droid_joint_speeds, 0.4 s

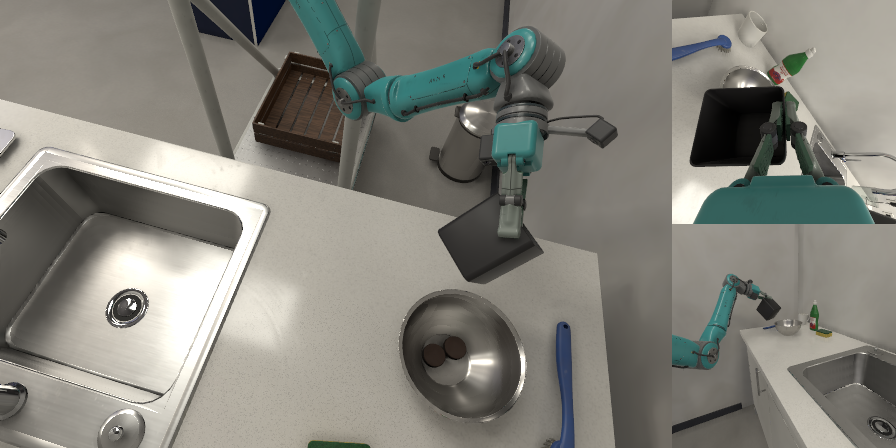R joints -56 48 89 -44 -82 -23, 888 572 1164, 91 12 -39, 39 -55 74, 2. Camera 1176 386 1575, -48 -8 -87, -26 96 6

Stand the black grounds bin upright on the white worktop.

[0.00, -0.10, 0.11, 0.05, -0.17, 0.67, 1.00]
